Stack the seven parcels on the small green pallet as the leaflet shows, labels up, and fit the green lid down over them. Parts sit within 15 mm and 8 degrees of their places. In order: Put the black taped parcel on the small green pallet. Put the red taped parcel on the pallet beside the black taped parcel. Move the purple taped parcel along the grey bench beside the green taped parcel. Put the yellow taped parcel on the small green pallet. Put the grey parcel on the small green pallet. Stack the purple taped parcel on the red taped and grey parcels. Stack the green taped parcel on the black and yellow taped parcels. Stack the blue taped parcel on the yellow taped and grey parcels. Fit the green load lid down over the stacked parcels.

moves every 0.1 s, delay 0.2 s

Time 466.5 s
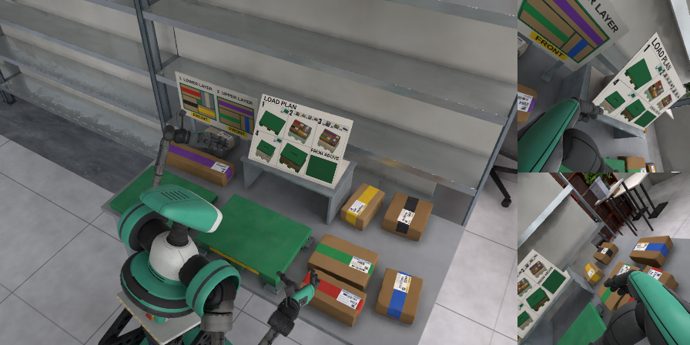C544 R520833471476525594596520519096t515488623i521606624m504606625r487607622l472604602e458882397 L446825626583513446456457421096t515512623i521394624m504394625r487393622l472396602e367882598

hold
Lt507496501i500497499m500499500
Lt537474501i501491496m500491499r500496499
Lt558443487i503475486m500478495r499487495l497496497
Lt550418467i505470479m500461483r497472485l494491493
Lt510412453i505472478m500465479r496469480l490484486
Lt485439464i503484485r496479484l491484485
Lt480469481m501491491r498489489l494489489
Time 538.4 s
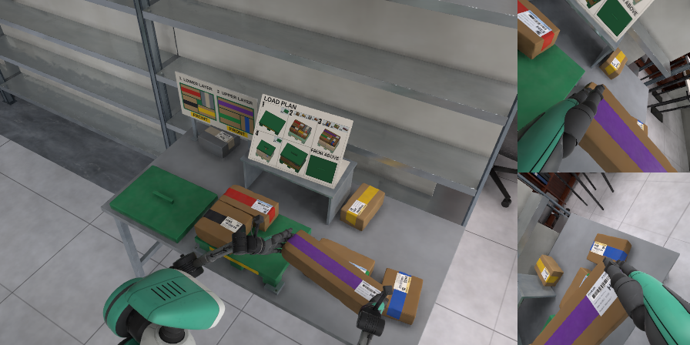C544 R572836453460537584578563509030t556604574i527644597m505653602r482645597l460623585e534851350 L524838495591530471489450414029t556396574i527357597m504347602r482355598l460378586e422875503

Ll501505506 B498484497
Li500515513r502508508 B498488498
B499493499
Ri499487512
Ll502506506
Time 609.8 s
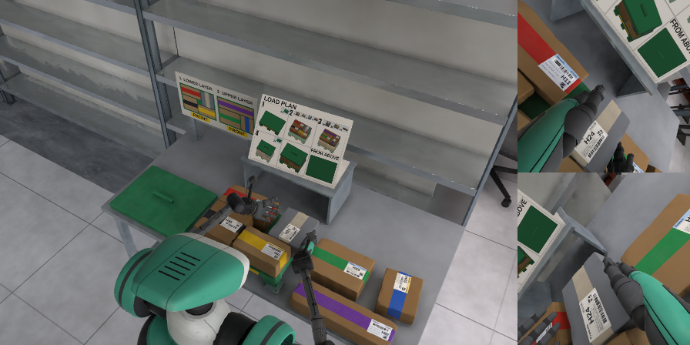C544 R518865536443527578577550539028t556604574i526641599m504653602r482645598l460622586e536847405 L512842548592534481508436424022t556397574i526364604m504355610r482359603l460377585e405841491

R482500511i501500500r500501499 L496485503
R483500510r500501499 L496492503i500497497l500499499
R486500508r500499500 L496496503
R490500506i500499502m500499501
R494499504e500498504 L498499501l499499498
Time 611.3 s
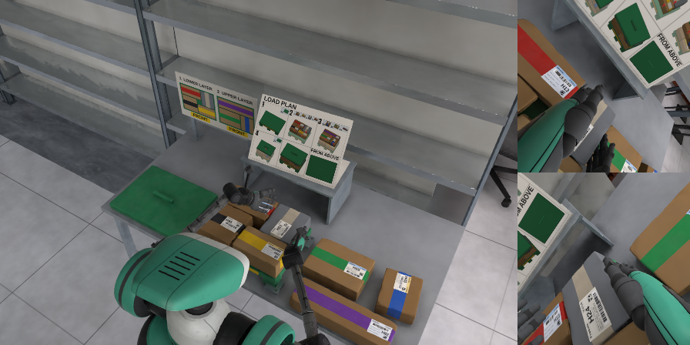C544 R513865539443527578577550539029t556604574i526641601m504654601r482645598l460623585e533848408 L509835549592534481508436424030t556396574i527356596m504347602r482359602l460378587e404838493

R525493478500497500500 L489508486503497498500l499498498
R528492475500496500500e528490474 L488509483503496498500l499498498
R528492475501496500500e528487474 L488509483503496498500
R524493479501497500500 L491508485502497499500
R517495484500498500500 L493506490501498499500l500501500
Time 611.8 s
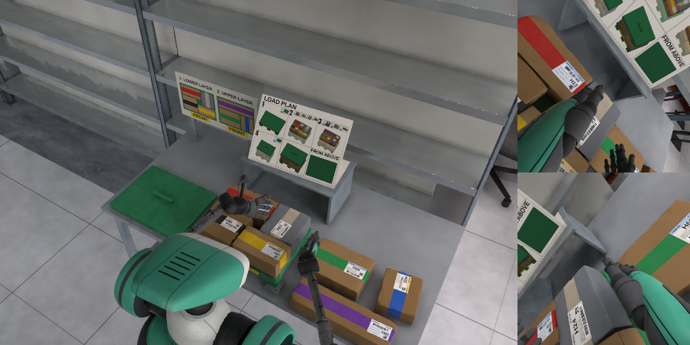C544 R525862529440527575575550543028t556604574i526641600m504653602r482645598l460623585e544844398 L505839542594533488511439421030t556396574i526356596m504347602r482359602l460376584e396844487

R509497492 L496503495l500501501
R503499497500499500500
L500499500500500500500
hold
hold
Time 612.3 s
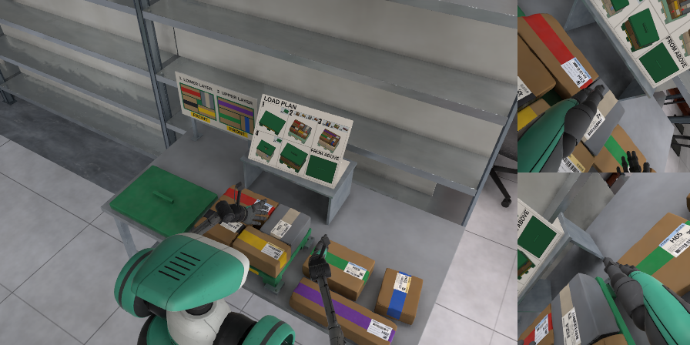C544 R530861525438527574574550544028t556604574i526641600m504653602r482645598l460623585e548842393 L503840540594532490512440421030t556396574i526356596m504347602r482359602l460377585e393845485

R500499500 B498497496
B493490484
B485480468
B479471453
B474466445
B473465443
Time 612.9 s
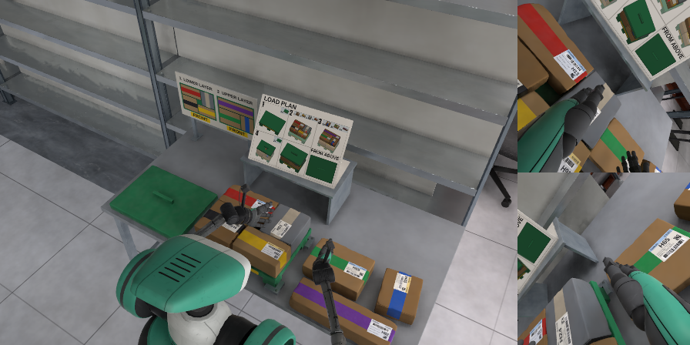C544 R539861515442527577577550540028t556604574i526641600m504653602r482645598l460623585e551842378 L513841531593532484507439421030t556396574i526356596m504347602r482359602l460377585e403845481

B476469448
B482476459
B489486476
hold
hold
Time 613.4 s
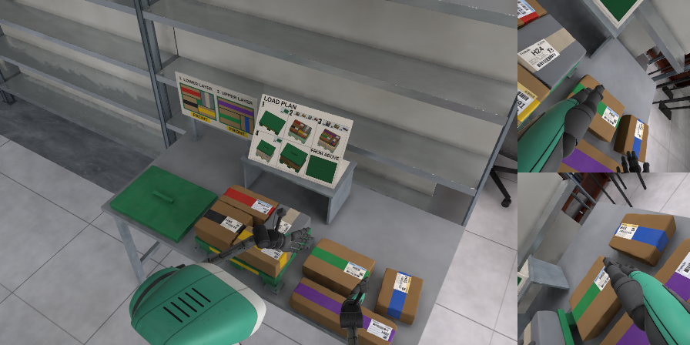C544 R563861478456526586582550526028t556604574i526641600m504653602r482645598l460623585e551842345 L541840498589532469494440420030t556396574i526356596m504347602r482359602l460377585e422845470

hold
hold
hold
hold
hold
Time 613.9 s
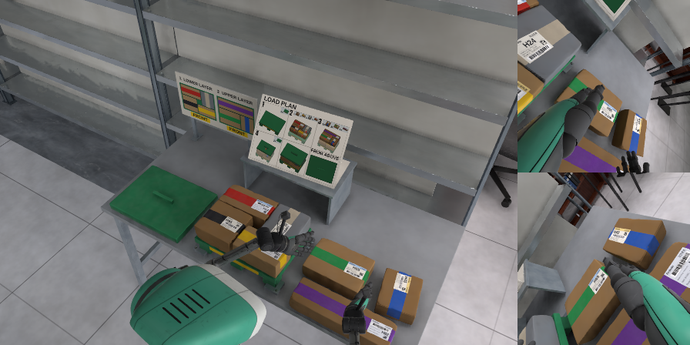C544 R564861477457527586583550526028t556604574i526641600m504653602r482645598l460623585e551842345 L541840498589532468493440421030t556396574i526356596m504347602r482359602l460377585e422845470

hold
hold
hold
R504501494 L497504497501499500500
R509502488500499500500 L493510495501498499500
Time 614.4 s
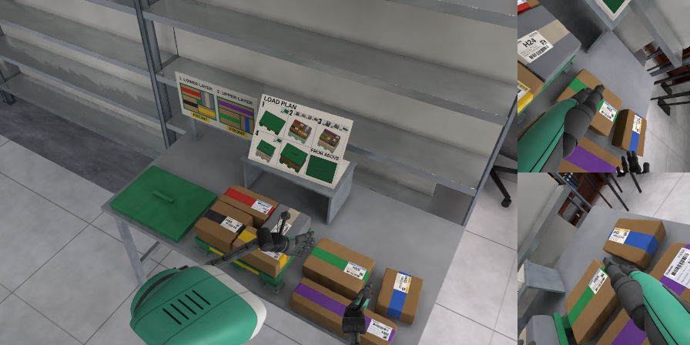C544 R564861477457527586583550526028t556604574i526641600m504653602r482645598l460623585e551842345 L541840498589532468493440421030t556396574i526356596m504347602r482359602l460377585e422845470

R515504479500498500500 L489517491501498498500
R519505472500497500500 L486521488502497498500
R524507465500496500500 L484525484503496498500
R527508461500496500500 L482528482503495497500
R529508459500496500500 L482530482503495497500r500497496
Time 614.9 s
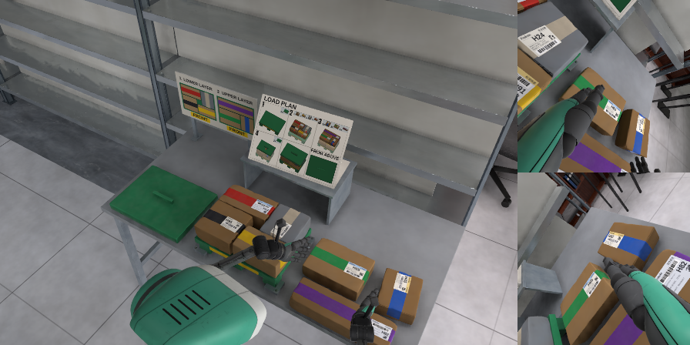C544 R570863468454527585582550528029t556604574i526641600m504653602r482645598l460623585e555838335 L537848494591531472495442419030t556396574i526356596m504347602r482358602l460377585e414849464

R528508460500496500500e510477472 L482530482503495497500
R525507464500496500500 L484527484503496498500
R521507470500497500500 L486524486502497498500
R516505478500497500500 L490518490502497498500
R511505485 L492514493e490502488
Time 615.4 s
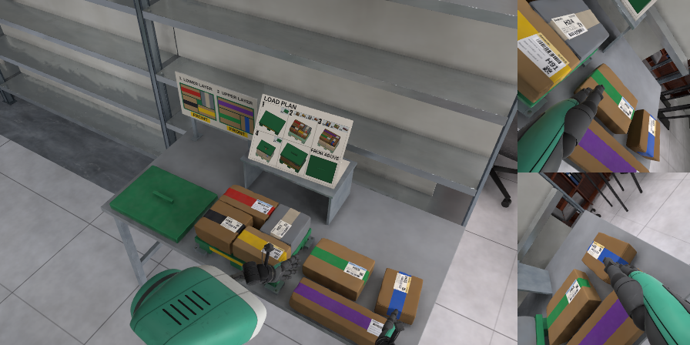C544 R584868449449527581580550534029t556604574i526641600m504653602r482645598l460623585e559828322 L528862486594529481499447415030t556396574i526356596m504347602r483358602l460377585e402854450

R505503492 L496508497e495500495
Le498499499
hold
hold
hold
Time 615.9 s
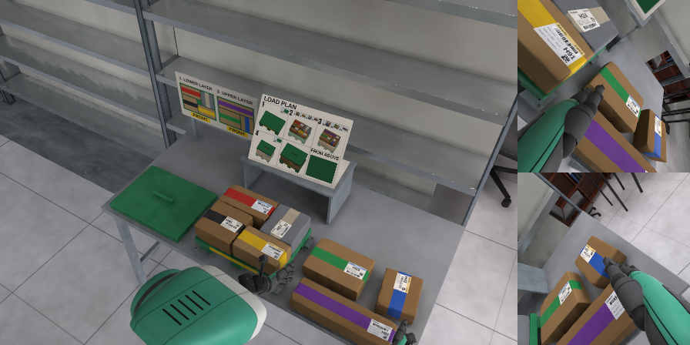C544 R588869444447527580579550535029t556604574i526641600m504653602r482645598l460623585e559828321 L526867483595527484500448414030t556396574i526356596m504347602r483358602l460377585e400855446

R501508498 L499508499
R502517496500499500500 L499518498501499500500
R503525495 L498528497
R504528494 L497533497e497503488
R504532494 L496535497500499499500e497503489
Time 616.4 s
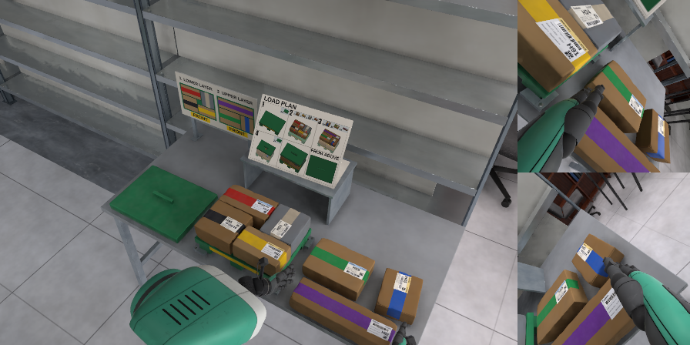C544 R589875443446527580579550536029t556604574i526641600m504653602r482645598l460623585e557831322 L526873483595528485501449414030t556396574i526356596m504347602r483358602l460377585e400856443

R503531494500499500500 L496533497
R500523497 L500526496
R496514501500499500500 L504515494
R489506507500499501500 L511506491500501499500
R483502510501498501500 L516501488500502499500
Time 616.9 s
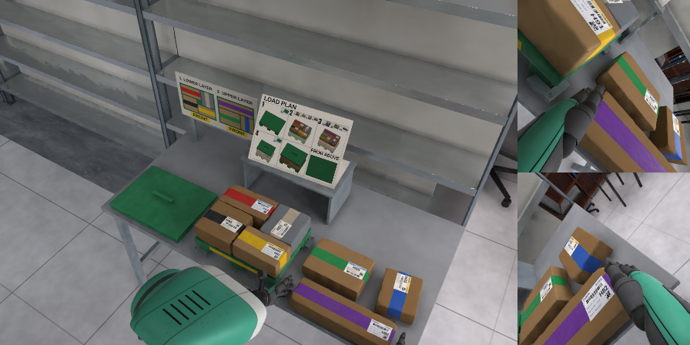C544 R590888441445527579578550538029t556604574i526641600m504653602r482645598l460623585e553838325 L526887481595527485501449414030t556396574i526356596m504347602r483358602l460377585e400858438

R481499512501498501500 L518499488499502499500
R484500510i500501498 L516499488499502499500
R486500509500498502500i500499501r500500499 L512499490m500501500r499499499
Ri501496504m500499502 Li500503504m500502502
Rm500497505r500498503 L508499493m500504505r499502502
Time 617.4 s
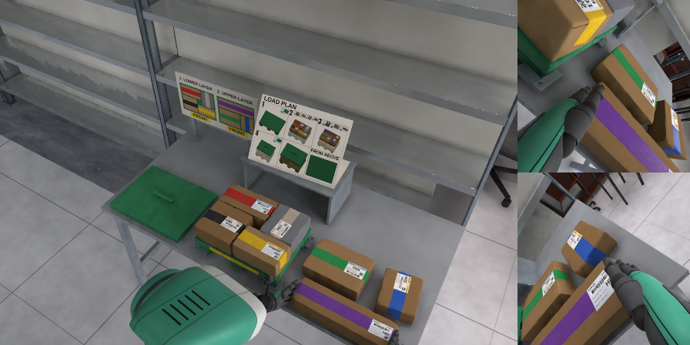C544 R585888444445527579578550537033t556604574i526646593m504656598r482647594l460625583e553838326 L531888478595528485501450413033t556396574i527353592m505343598r483352594l460375583e405860435

Ri501495505m500498503r500498503 Lm500503504r499502502
Ri501494505m500497504r500496504l500497504 Li500507508m500505506r499503503l501504504
R490495506r501495506 L506494494i500508509m500506507r499505505l501504505
R489486506m500496504r501493507l500497504 L506486494m500508510r499507507l501505506
R489474507i500496503r501493507l500496504 L506473494i501507508m500508510r500507507l501506507e498496514
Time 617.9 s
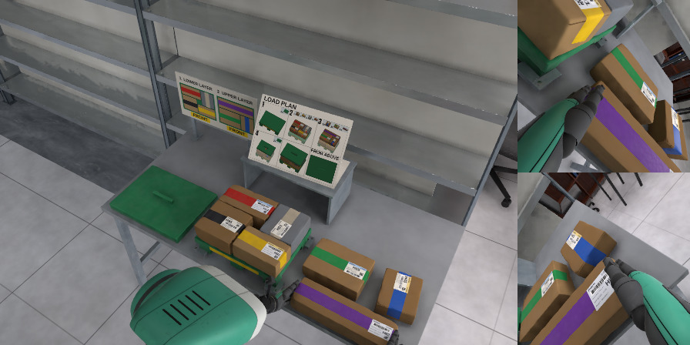C544 R585888444445527579578550537032t556604574i527645594m504656600r482647595l460624584e553838325 L531888477595528486502450413034t556396574i526352591m504343596r482351592l460375581e406860435

R487463508i501498502m500496504r501496503e510485494 L506461496i502507508m500509510r500508509l501505506e497494519
R484453512503497502500m500497503r502493506e512481494 L504452499498505496500i502507509m501509510r500507508e497492525
R480447517i500496505m501496504r501497502 L501446505i502508509m501509510l502505506e496490530
R476445522503498503500m501497502r502493506 L498444511498506496500i502508509l502505506
R474444525503498504500m501496504r502496502 L497443515498507495500i502509511m501509510r501506508l502505506
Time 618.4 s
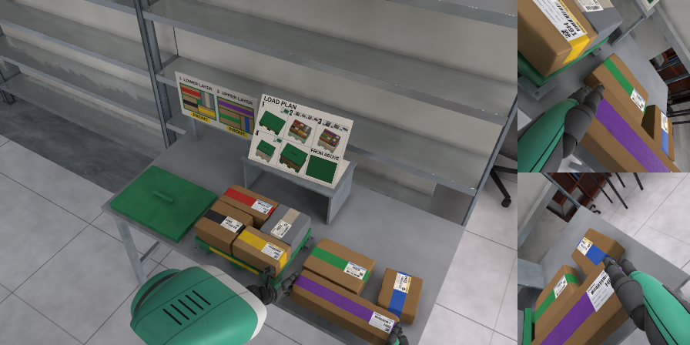C544 R583870446447528580579549536031t556604574i527644595m504654601r481646597l460623585e559828320 L530871480595529486503450414032t556396574i526354593m504345599r482354595l459376584e404858442

R471445526503499504500i500496505m501497502r502494505 L495444516498508495500m501509510l502505506
R470446527503499504500i500496506m501495503r502498500 L494445517498508496500i501510511r501505506e493478538
R469450527503498503500m502497501 L494449517498508496500i501511511m501509510r500507507e494477536
R471455526503498503500i500494507m502497501 L495454516498508496500i501512511m501509510e495478530
R474463523m502495504l501496505 L496462512i501509509e496482522
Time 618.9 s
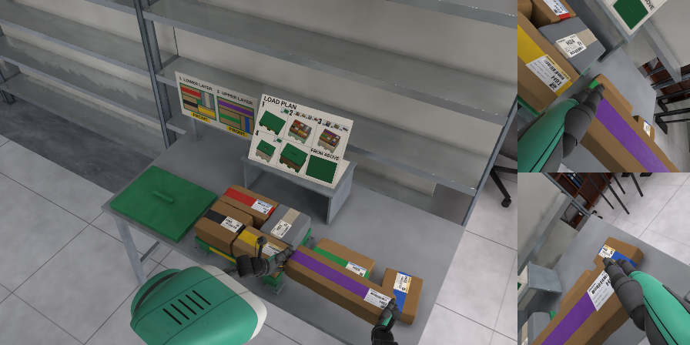C544 R575845454451529582581550531033t556604574i527646593m504656598r482647593l460625582e562823323 L523845491594529482499449414030t556396574i527356597m504346602r482355597l460378586e400849459

R478471519504497504500i500492509r501496505 L499470506m501507508
R482481514m501495506r501495506 L502481500498506496500m501509509r500506506
R485490509m501495507l501495507 Lm501508508l501503503
R487495507i500491510r501494507l501494507 Lm501512511
Ri500491511m501494508r501494508l501493508 Lm501509508r501506506l501502502
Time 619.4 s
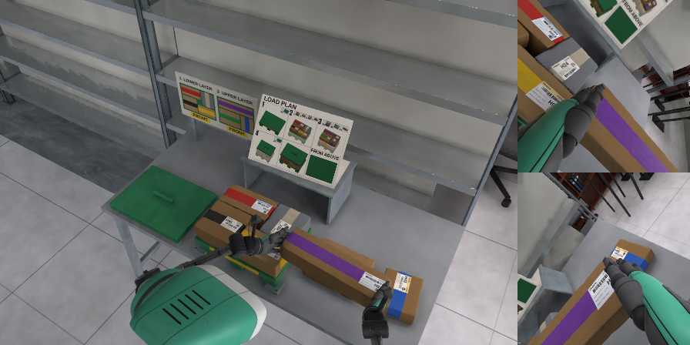C544 R570833459453528584582550529033t556604574i527647592m505656597r482648593l460626581e564823328 L520833498593529479496449414030t556396574i527357597m504347603r482356598l460378587e398842466

Ri500490511m501493508 Lm501507507
Ri500490512m501493508r501494508l501492509 Lm501508507
Ri500489512m501493508r501493508l501492509 B504503505
Ri500488512m501493508r501494507l501492509 B512508513
Ri501488512m501493508r501494507 L507498492m501509509r500506507 B520514522
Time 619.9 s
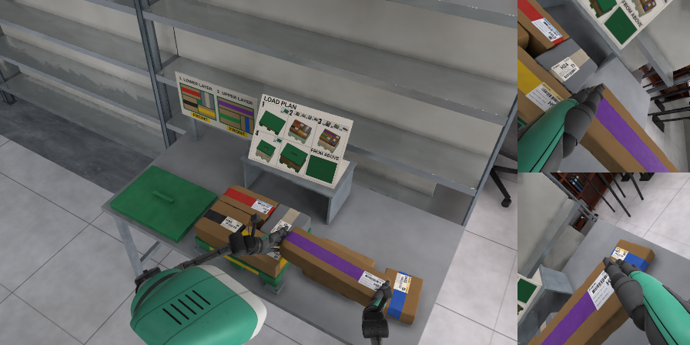C544 R570833460453529583582550529032t556604574i527646595m504655599r482646595l460624584e564822329 L519833498594529480497449414030t556396574i527356597m504347602r482356597l460378586e398843467

Rm501495506r501494507 B527520529
Rm501495506r501494507 Ll500502502 B533524536
Ri500489511m501494507 B537527540
Rm500493508l502493507 B538528542
Ri500488512 Li501510509m500510510 B538528542
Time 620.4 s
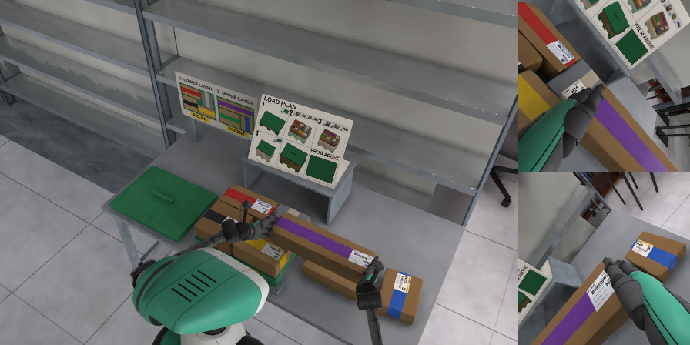C544 R564833489444529578578550537030t556604574i527644596m505654601r482645597l460623585e571822358 L509833522595529490506449414030t556396574i527356596m505347601r482355597l460377585e391843477

Rr501494507 B536526539
Rr501494506 B531523534
R485497504503495504500 L509497490499506495500i501511510m501510511 B525518527
L509496489 B518512519
B509506510
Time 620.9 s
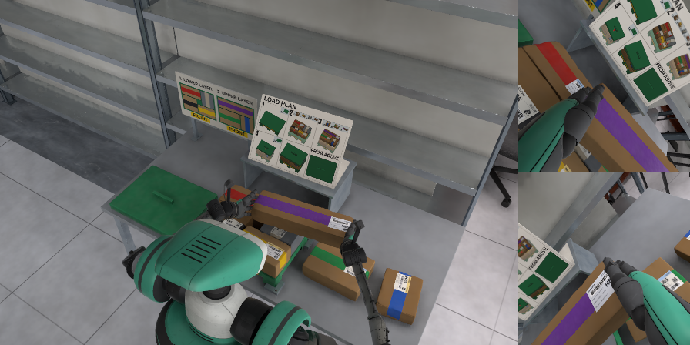C544 R551834523435529570573550547030t556604574i527643597m505653602r483644598l460622586e575823393 L492834549596529502517449416030t556396574i527356595m504346601r482355597l460377585e382842489

hold
Ri500489510m500495506l501495505
L510496490r501507508
Li501511511l501502503
Rm500494506 Lr501507507
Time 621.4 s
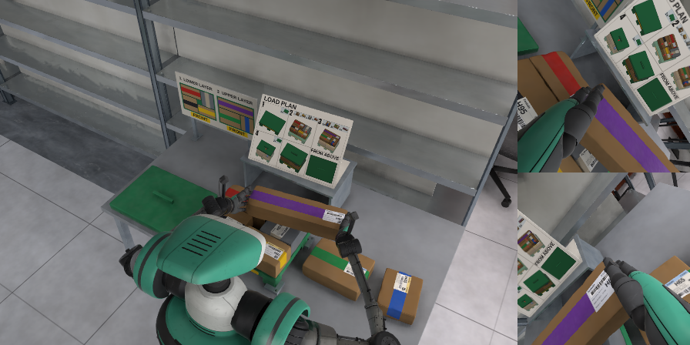C544 R549833527434529570572549548030t556604574i527643597m505653602r483644598l460622586e576823398 L490833551596529504519450416030t556396574i527356596m504346601r482355597l460377585e380842490

R485498504m500493507l502495505 Lr501506506
Rm500493506r500495505
Ri500490510m500495505 Lr501508507l501503503
Rl502496504 Li500511512r501508508
hold
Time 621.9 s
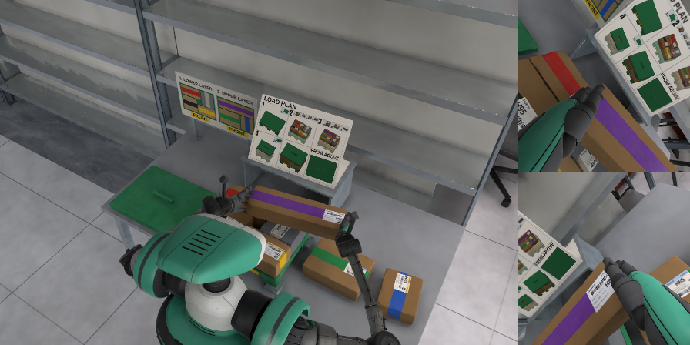C544 R549833527434529570572549548029t556604574i527643597m504653602r482644598l460622586e576823398 L490833551596529504519450416030t556396574i527356596m504346602r482355597l460377585e381842490

R483499506 L508498495r501508508
R477500511503496504500r501495506l501495506 L502500501499507495500
R468502516503497504500 L495502509499508495500
R458504523503498504500 L487505517499509496500i501510510
R451505528503499504500 L480506525499510496500m501510509r501508508
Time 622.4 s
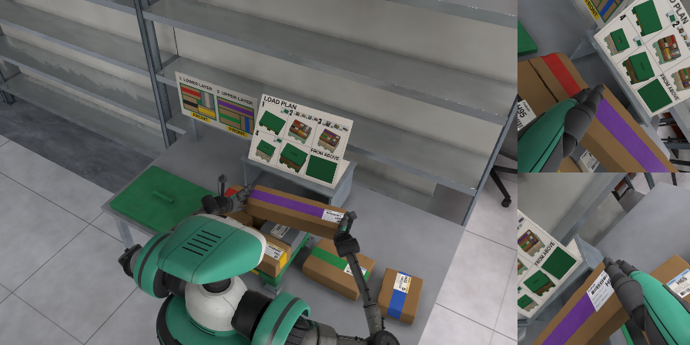C544 R546834529435529571573549547030t556604574i527644596m504654601r482645597l460623585e574825401 L487834554596528503517450415030t556396574i527356597m504347602r482356598l460378586e378841490

R445507532503499504500i501488512l502495505 L475508530499511495500l501501502
R441508534503500504500m500494507e474523541 L473507533499511495500
R440508535504500504500e470521541 L472507534499511495500
R443506533504500504500m500493507r501494507l501494506e468518539 L474506531499511495500m501511510l501504504
R449505529504499504500e470514533 L479505525499510495500m501511511l500502501
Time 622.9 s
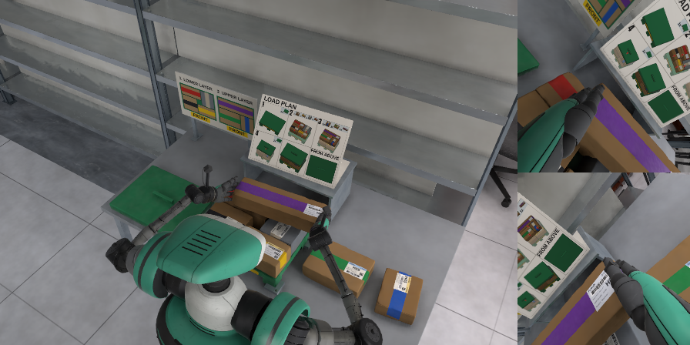C544 R527839542442529576577549540031t556604574i527644596m504654601r482646597l460623584e563835418 L470838572596528494509450414030t556396574i527356596m504347601r482355597l461377586e370832491

R455504524504498504500 L486504518499509496500m501512511l500504504
R463501519504497504500i500487512m500493507r501493507 L493503511498508496500m501510511r501508509l500501501
R470499514l501494507 L499502505m501512512
R478497509 L506500497498507496500l500501501
Rm500493507r501494506l501495506 L510499493m501511511r501508508
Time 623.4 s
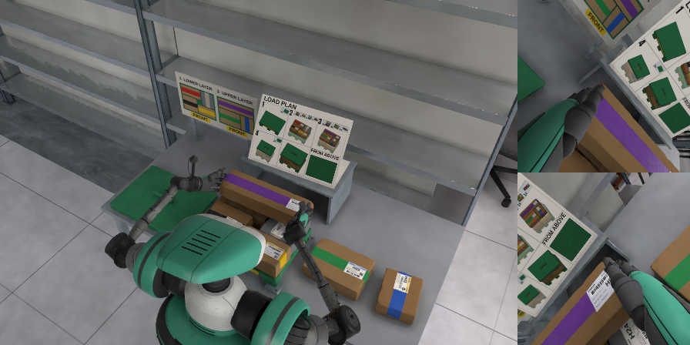C544 R513842551447528580580548536030t556604574i527644597m504653602r482645598l460623585e552840429 L458841584595528489504451413030t556396574i527356596m504346601r482355597l461377585e371830494

Ri501487512 Lr501507508
Rm500493508 L511499490l499501501
R485496505 Li500511510m501512511
R485499505 L510503491m501512512r501511511
R484503504503495504500r501495505 L510507491497507495500i500512511l500502502
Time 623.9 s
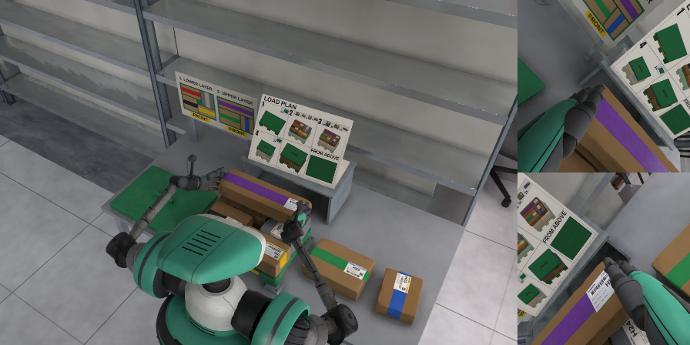C544 R513842551447528580580548536030t556604574i527643597m504653602r482645598l460623586e551840429 L457841585595528489504451413030t556396574i527356596m504346601r482354597l460377585e371830494

R484506504m500493507l502495505 L511511491
R484506504 L511510490i501512511r502509509
R485505504503494504500i500488512 L512509490497506496500i501512511r502509508
R484505504l502495505 L511508490i501512512
R485502504m500494506 L511505490i501511511r502507507
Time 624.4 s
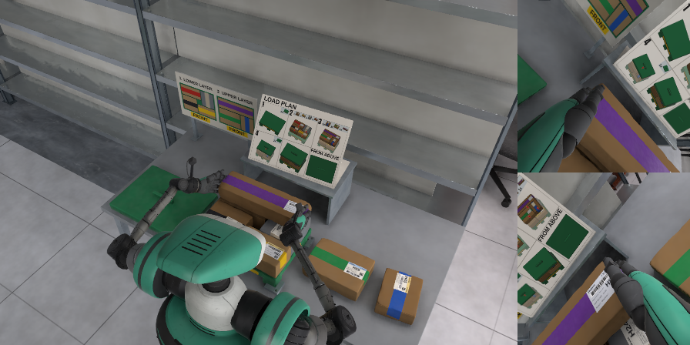C544 R512846551448529580581548534030t556604574i527643597m504653602r483645597l460623585e550842428 L457846585595528488504451413030t556396574i527357596m504347602r482355598l460378585e372832494

Rr500495506l501495505 Lr501507507
hold
Rr499495506l500495505 Li499512512
Lm499512511
R487500504502494504500m498494506r498495505l499495505 L510502493r499507507l500501501
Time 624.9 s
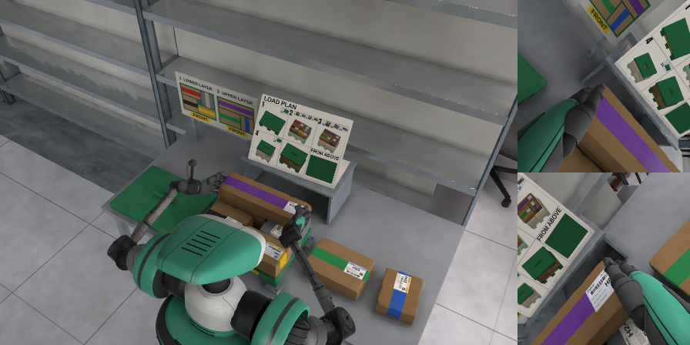C544 R512847551449529581581547535030t556604574i528644597m506653602r484645598l461623585e549842428 L457847585595528489504452413030t556396574i528356597m505347602r483356598l460378585e372833493

R492500502501496503500i498487512e502498501 L506501495498504498500i498512512
R497500500501498502500r498496504e504498498 L502500498499502499500
R502499497i498488511m498495506r498496503 L498499500m499511510l500499500
R505498494502496503500i498490509r499498502l499498502 L495498502i499510509r500505504l500499499
R509497492503495504500m499498502r500501499 L492497503i499506505
R509492492503495504500i498492507m500502498r501504496l500503497 L492492504498504498500i499503502m500505505r500496496l500499498
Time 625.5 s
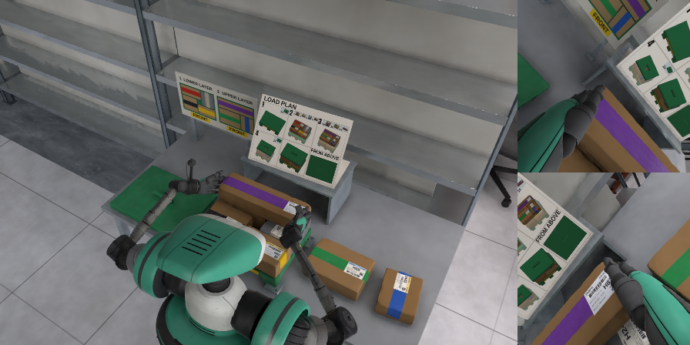C544 R514847550448529581581547535025t556604574i527638603m504648608r481640602l460618590e552841427 L455847586595528489504452412022t556396574i526363604m504354609r483362604l460377585e372832493

R506482495i499496503m501505494l500504496 L495481503m500502502l499498498
R502472498i500502499m501505494r501503497e510489503 L498471501i501494495m500499500r500495495
R501465499500499500500i501502498l500502498 L501466499i501492492m500493494r500496497l499498498
R504465497i502507494m500502498 L506465496i501492492m500491492r500497497l500498498
R511469492i501507493 L517468489499500502500m500492492
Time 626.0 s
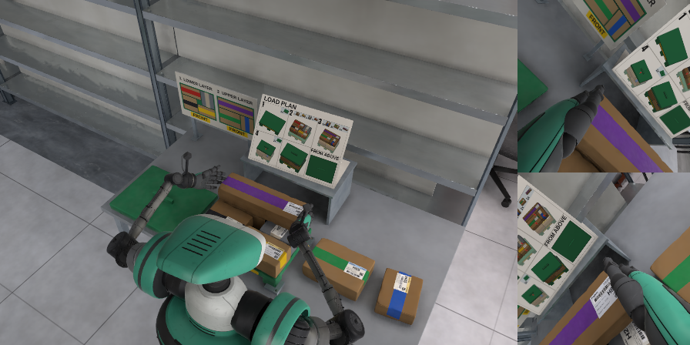C544 R517837547444526579578548540025t556604574i525634606m504652603r483645597l460622586e556838425 L453837587595526486501450413023t556397574i526362602m504356611r482357599l460377585e371829496

R518478486i501508492 L528476482497499503500i500497497m500495494
R524488481500500500500 L537486476496499504500
R527496478e517494474 L543494473496499504500l500501501
R529499477i500501499e518493470 L547497471496498505500
R530499476500501500500e517492469 L548497469495498505500l500501501
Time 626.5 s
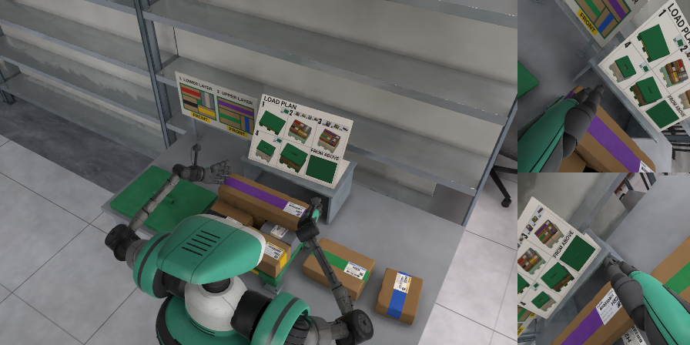C544 R526828541444526579578549539030t556604574i527643597m504654602r483645597l460623585e563834419 L468827578594530486504446416030t556396574i527356597m504347602r482355597l460376584e371824500

R531500475e515491468 L549497469495499505500
R531499475 L550497468495499505500
R531499475500500501500 L550497468495499505500
R531499475 L550497468495498505500
R532499475 L550497468495499505500
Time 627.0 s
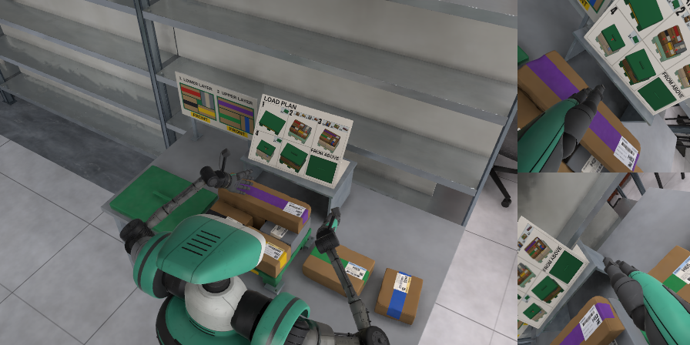C544 R542828529445526579578549538030t556604574i527643597m504654602r483645597l460623585e571830403 L493826563592537485512439421030t556396574i527356597m504347602r482355597l460377585e385828508

R532499475499501500500 L551498468495499505500
R532499474e509478467 L551499468495499506500
R531499474 L551498468496499506500
R532498474 L550498468496499506500
R532499475 L550499468495499505500e553493502
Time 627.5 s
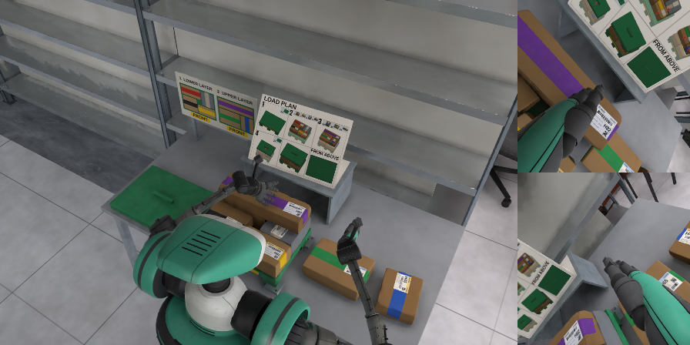C544 R558828517446527580578550537030t556604574i527643597m504654602r483645597l460623585e576820386 L519826548588544484519434428030t556396574i527356597m504347602r482355597l460377585e410830515

R532500475500501500500 L550500468495498505500e552490499
R530505476 L547505470496498505500
R526514479 L541514473496499505500
R521526483 L532526479497500504500
R513537489 L520536487498500502500
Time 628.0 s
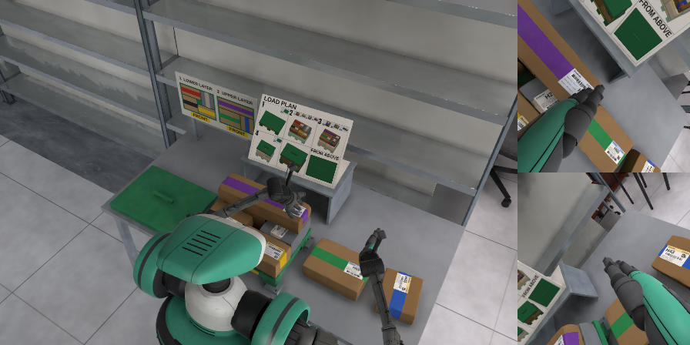C544 R574830505446527580579550536030t556604574i527643597m504654602r483645597l460623585e577808373 L544829534584550481527430434030t556396574i527356597m504347602r482355597l460377585e436826514

R507544495 L510544493
R501548499 L503547498e492516492
R500549499 L500548499e490515493
R500547499 L499546500
R500541499 L498541499
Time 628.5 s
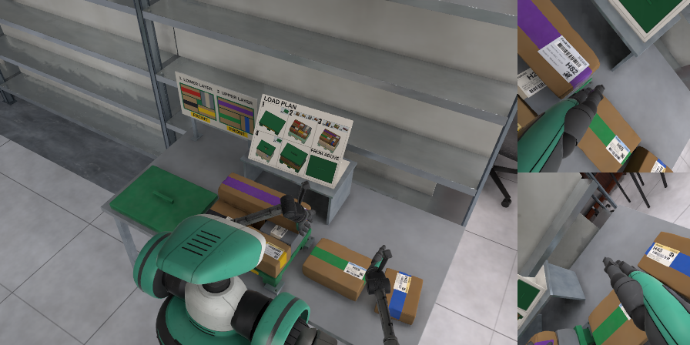C544 R578852503446526580578550537030t556604574i527643597m504654602r483645597l460623585e575813372 L550850530584551480528429435030t556396574i527356597m504347602r482355597l460377585e437833509

R500532500 L499532500
R500522500 L499521500
R500511500 L500510500
hold
hold
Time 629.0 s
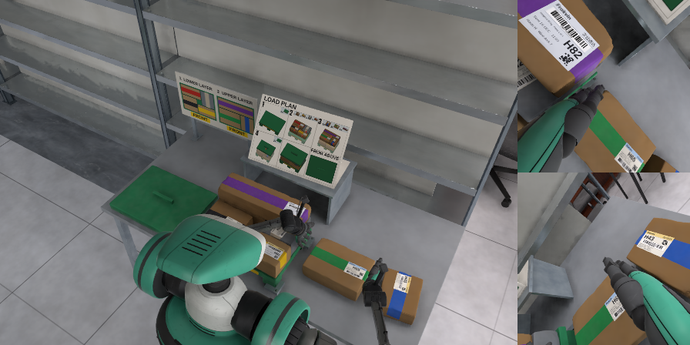C544 R578867503446526580578550537030t556604574i527643597m504654602r483645597l460623585e573820374 L550864530584551480528429435030t556396574i527356597m504347602r482355597l460377585e435838505

R500499500499500500500
hold
R500503500 L500503500
R500511500 L500511501
R500521500 L500521501
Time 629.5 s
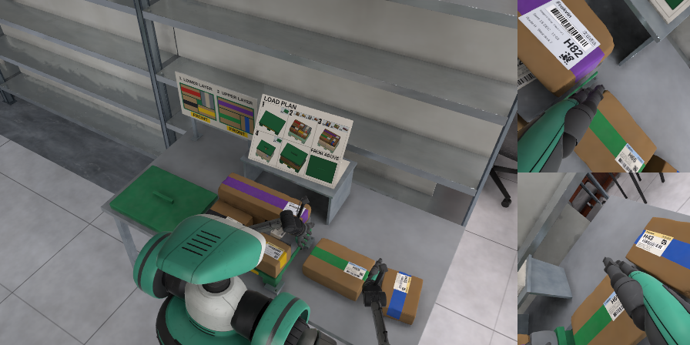C544 R578867503446527580578550536030t556604574i527643597m504654602r483645597l460623585e573820374 L550865530584551481528429435030t556396574i527356597m504347602r482355597l460377585e435838505

R500529500e498510507 L500529500
R500534499e497511508 L500533499e498506495
R500534499e497511509 L499535499
R500531500e497510510 L500530500
R499524501e498508509 L500524498499500500500
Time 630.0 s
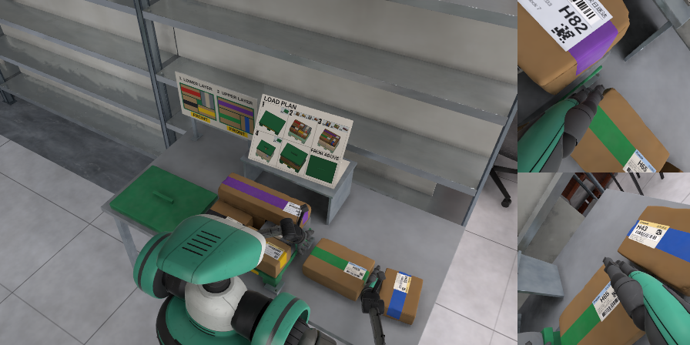C544 R578881503446527580578551536030t556604574i527643597m504654602r483645597l460623585e572825377 L550879530584551481528429435030t556396574i527356597m504347602r482355597l460377585e434841503

R496515503 L503513496499501498500
R491507505500499500500 L506505494497503496500
R487503507 L508499492496504495500
R486499509501498501500 L510496491496504494500
R485500509 L509497491496503494500
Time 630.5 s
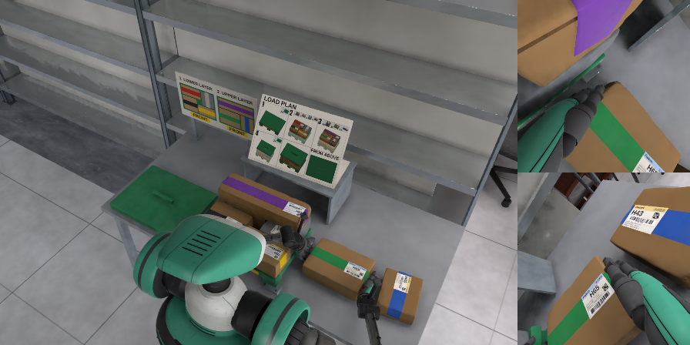C544 R574888505445526579578550537030t556604574i527643597m504654602r483645597l460623585e570830380 L552885528585547476523426437030t556396574i527356597m504347602r482355597l460377585e435843500

R487498509501499501500 L509497492496503494500i500501501r500500501
R486499508i500499501 L509497492496503495500r500501502
R487499507i500497504m501497504 L509498492497503495500m501502503r500503504
Ri501495506m501496505 Lr500505505
Ri501496506m501495506r500496505l500496504 L507499493498502496500r500505506l500503504
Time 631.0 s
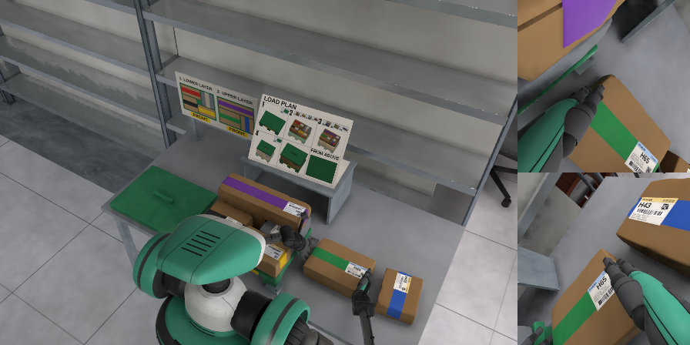C544 R571888507446527579578550537034t556604574i526647592m504657597r482648593l460626582e567834381 L554884526587541472517423439034t556396574i526352591m504343597r482351593l460374582e435843500

R489498505502497503500i501495506m501494507r499495506l500496505 Li501505507m501505506r500506507l500505505
Ri500495507m501494508l500496505 Li501506507m501506507r500505506l500504505
Ri500494507m501493508r499494507 L507498493i501508509m501506508r500506507l500505505
Rr500493507l500495506 Li500508509m501506508r500506507
R487491505i500494507m501494506r500493508l500495506 L508491492m501508509r500506507l501505506
